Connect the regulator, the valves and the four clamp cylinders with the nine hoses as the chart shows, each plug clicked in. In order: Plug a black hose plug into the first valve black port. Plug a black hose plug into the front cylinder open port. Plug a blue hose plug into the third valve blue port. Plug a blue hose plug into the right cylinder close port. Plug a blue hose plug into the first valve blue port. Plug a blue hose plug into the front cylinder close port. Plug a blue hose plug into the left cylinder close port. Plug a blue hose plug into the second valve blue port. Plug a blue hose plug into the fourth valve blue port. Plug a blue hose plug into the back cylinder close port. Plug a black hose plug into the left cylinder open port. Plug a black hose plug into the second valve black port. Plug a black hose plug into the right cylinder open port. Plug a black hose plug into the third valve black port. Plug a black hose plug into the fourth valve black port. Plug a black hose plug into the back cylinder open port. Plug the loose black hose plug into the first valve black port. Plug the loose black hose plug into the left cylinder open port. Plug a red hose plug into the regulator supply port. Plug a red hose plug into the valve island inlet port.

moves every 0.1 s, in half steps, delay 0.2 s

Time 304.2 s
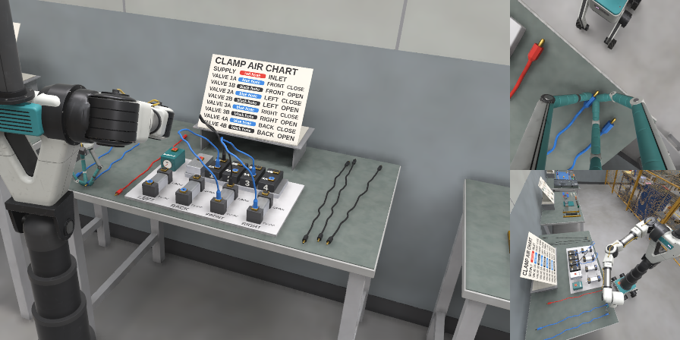C529 R361739641500600500401500516005t500487698i506505697m496504696e435654593

R494490425500492500500t500515495i495493498m502490498
R494494407500490500500i496493498
R498498396500488500500i497494498m501490498
R500500395499488498500t500512496i499494498m501491498
R503500395499488498500t500511497m500491499
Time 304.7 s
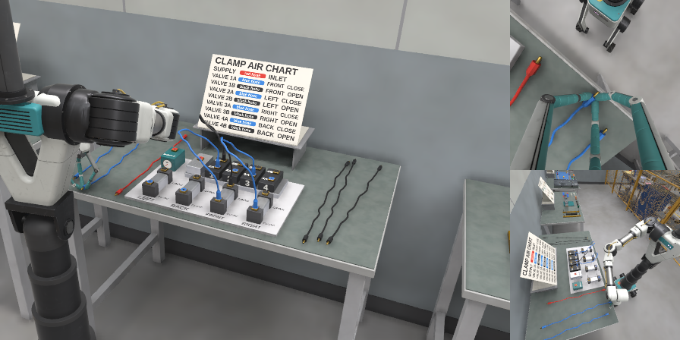C529 R360738631500600501401500513005t500487698i506503697m494504697e440655592

R501500396497488500500t500512496i500494499m500492499
R504502409497490500500t500514495
R503504428497492500500t500513495i501495499
R502502458t500512496m500493499
R498502478i501495499
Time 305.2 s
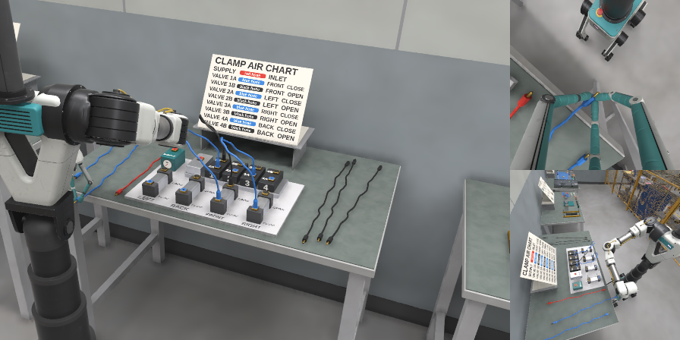C529 R361738610500600500400500504006t500487698i506503697m493504697e447659589

Rt500513495i501494499m500492498
hold
R499498498
Rt500515494i498492498m503490497
Rt500508497i499496499m502494498
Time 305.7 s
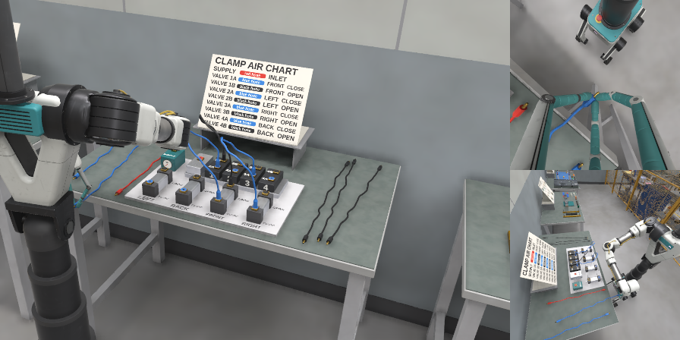C529 R361739604500600500400500503006t500487698i507504697m493504697e448660588

Rt500501500i500499500m500499500
Rt500499500i501501500m499500500
Rt500499500i502501500m498501500
Rt500499500i503501500m497501500
Rt500498500i503501500m497501500
Rt500492500i509505501m490505501
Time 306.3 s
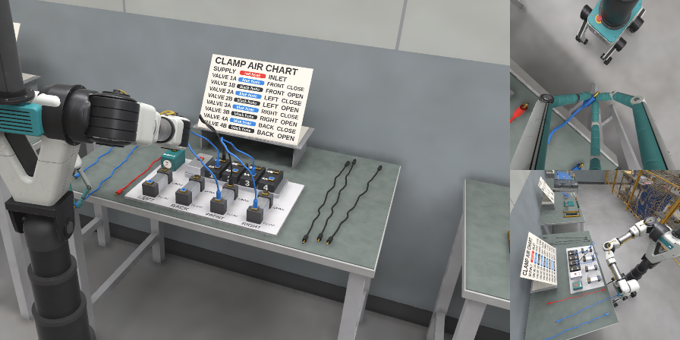C529 R361739604500600499400500503010t500485698i508505697m492506697e448660588

Rt500492501i510506502m490505502
Ri508505502m492504502
Ri504503502m496502501
R500500503497496503500i502501501
R504504512489486506500
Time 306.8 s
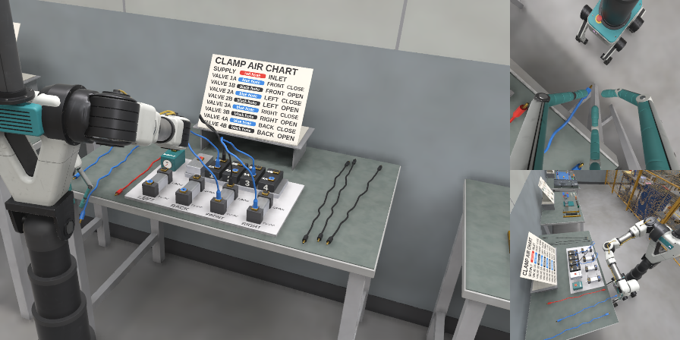C529 R361739604500600499400500503033t500476699i519511699m481511699e448660588

R510510522482478509500
R511514527476474512500
R513516528474472513500
R510514528474472513500i501501500
R509512524478476510500
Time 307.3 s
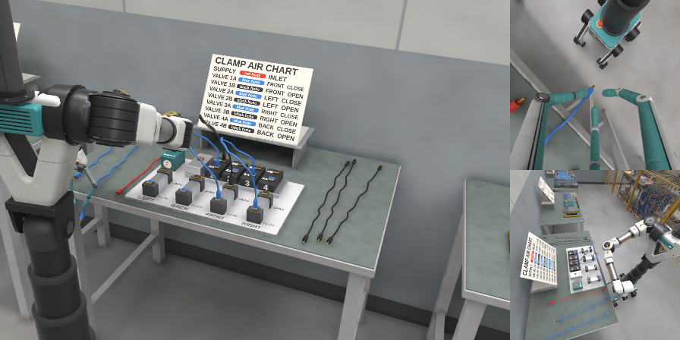C529 R363741607496599489401495491034t500476699i520512700m479512699e450661588

R504508515
hold
hold
R499498498
hold
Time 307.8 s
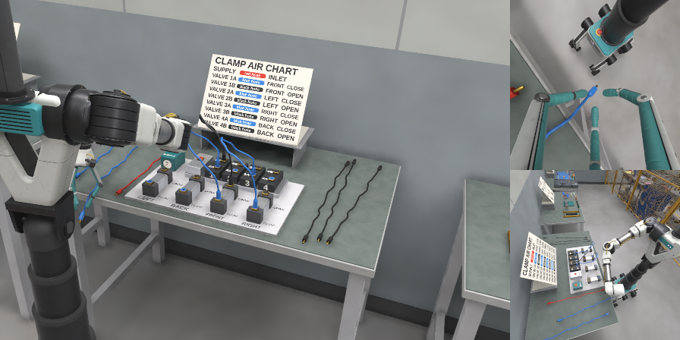C529 R364743610493597476403488480035t500476699i521512700m479512699e448662587

hold
hold
hold
hold
hold
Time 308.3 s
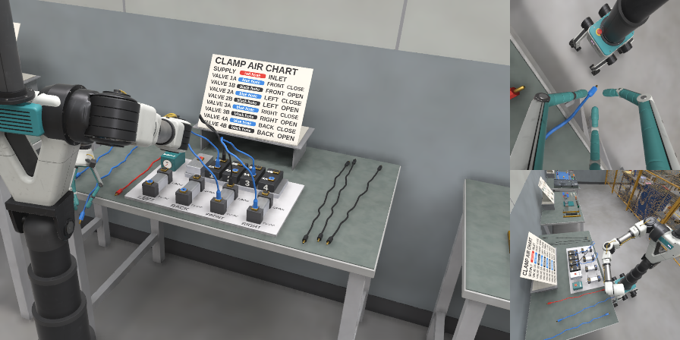C529 R364743610493597477403488480035t500476699i521512700m479512699e448662587

Ri499499500
R499504498497500497500
R500512500495500494500t500502500i498498500m502499500
R503522503492500491500t500503500i496498499m504498499
R504530505491500489500t500509497i488493496m512493496
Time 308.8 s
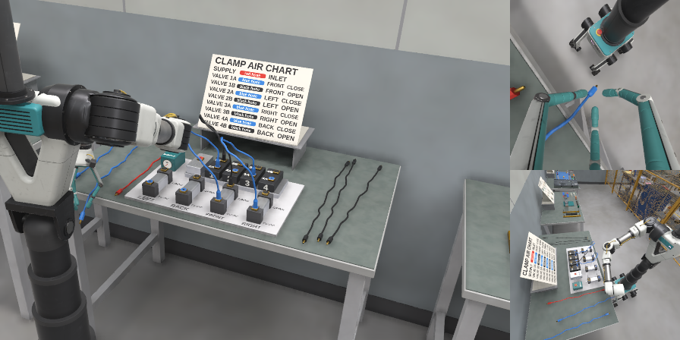C529 R364743610493597476403488480034t500476699i520512700m479512699e448662587

R505530506t500503500i498499500m502499500
R504524505495500494500t500505499i493496499m506496499
R503516503t500497502i503502502m497502502
R501510502t500502500i497498500m503498500
Rt500498501i504502501m497502501
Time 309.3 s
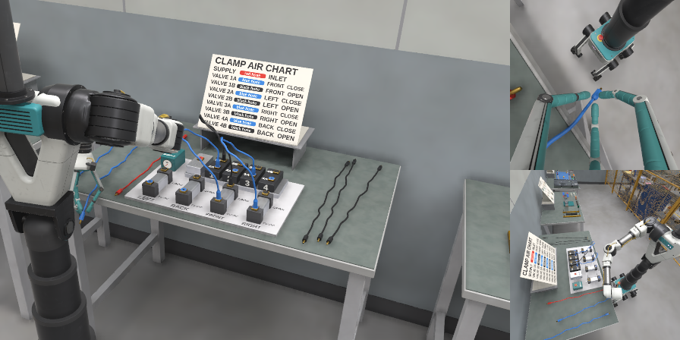C529 R366749611499596471402493481016t500484698i512507698m488507698e443663588

Ri503502501m498501501
Rt500499501m497502501
Rt500502500i497499500m502499500
Rt500506498i491495497m508495497
Rt500504500i496498500m503498500
